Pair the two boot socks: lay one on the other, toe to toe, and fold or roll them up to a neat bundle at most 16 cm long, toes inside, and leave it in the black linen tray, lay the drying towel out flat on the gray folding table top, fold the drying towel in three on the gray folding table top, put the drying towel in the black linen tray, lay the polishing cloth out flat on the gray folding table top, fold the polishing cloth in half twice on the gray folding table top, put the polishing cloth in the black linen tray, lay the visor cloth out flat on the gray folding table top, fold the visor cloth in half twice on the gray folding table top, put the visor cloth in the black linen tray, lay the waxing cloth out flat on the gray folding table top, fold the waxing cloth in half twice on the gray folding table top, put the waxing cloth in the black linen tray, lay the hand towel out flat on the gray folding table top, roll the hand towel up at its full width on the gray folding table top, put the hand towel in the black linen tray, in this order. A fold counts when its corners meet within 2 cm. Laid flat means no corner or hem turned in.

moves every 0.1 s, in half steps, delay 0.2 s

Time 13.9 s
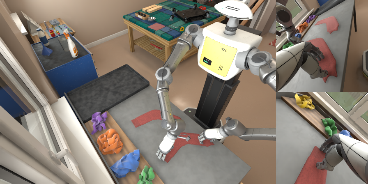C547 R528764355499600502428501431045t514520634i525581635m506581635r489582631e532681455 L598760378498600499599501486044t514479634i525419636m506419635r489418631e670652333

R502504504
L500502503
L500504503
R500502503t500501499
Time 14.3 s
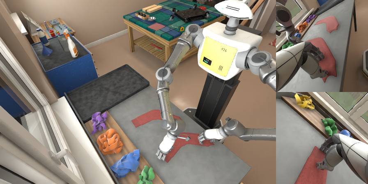C547 R528764355499600502428500431045t513520634i525581635m506581635r489582631e532681455 L598761378498600499599502486044t514479634i525419636m506419635r489418631e670653333

Rm500500501
hold
Lt500500499
Li501500500
Rt500500501
Lm500499500
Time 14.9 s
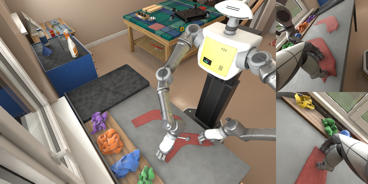C547 R528764355499600502428500431044t514520633i525581635m506581635r489582631e532681455 L598761378498600499599502486044t514479634i524419635m506419635r489418631e670653333

Rt500502500i500497500m500497500r500496500 Lt500497500i500503500m500503500r500504500
Rt501505500i500496500m500495500r500495500 Lt501496500i500505500m500504500r500505500
Ri500495500m500495500r500495500 Lr500505500
Rt501504500i500496500m500495500r500495500 L502502501t500497500i500505500m500504500r500505500
R501504506t501504500i500496500m500495500r500495500 Lt500497500i500505500m500504500r500505500
Rt501504500i500496500m500495500r500495500 Li500505500m500504500r500505500
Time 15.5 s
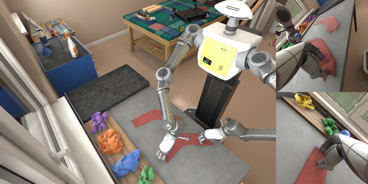C547 R528764355499600502428500431037t514523634i525577635m506577635r489578631e532681454 L598761378498600499599502486038t514476634i525422635m506422635r489423631e670653333

R501502506t501504500i500496500m500495500r500495500 Lt500497500i500505500m500504500r500505500
Rt501505500i500496500m500495500r500495500 L502504501t500497501i500505500m500504501r500505500
R500504503t501505500i500496500m500495500r500495500 Li500505500m500504501r500505500
Rt501505500i500496500m500495500r500495500 Lt501496500i500506500m500505500r500505500
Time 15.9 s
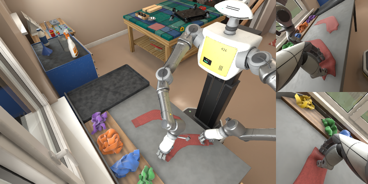C547 R528764355499600502428500431029t515526634i525573635m506571635r489571631e532681455 L598761378498600499599502486031t515474634i525426636m506427635r489429631e670653333

Rt501506500i500496500m500495500r500495500 L502502501t501494500i500506500m500506500r500505500
Rt501506500i500496500m500495500r500495500 Lt501494500i500506500m500506500r500505500
R499502504t501506499i500496500m500495500r500495500 L502504501t501495500i500507500m500505500r500505500
Rt501507499i500496500m500495500r500495500 Lt501495500i500507500m500506500r500505500
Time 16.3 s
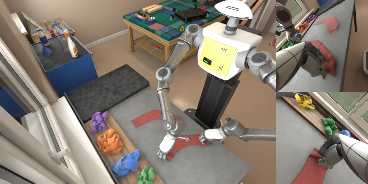C547 R528764355499600502428500431020t515530635i524568635m506565635r489565631e532681454 L598761378498600499599502486022t515470634i525431636m506432635r489435631e670653333

Rt501507499i500496500m500495500r500495500 Lt501495500i500507500m500506500r500505500
Rt501506500i500496500m500495500r500495500 Lt501495500i500501499m500506500r500505500
Rt501506500i500496500m500495500r500494500 Lt501495500m500506500r500505500
Rt501506500i500496500m500495500r500494500 Lt501495500m500506499r500506500
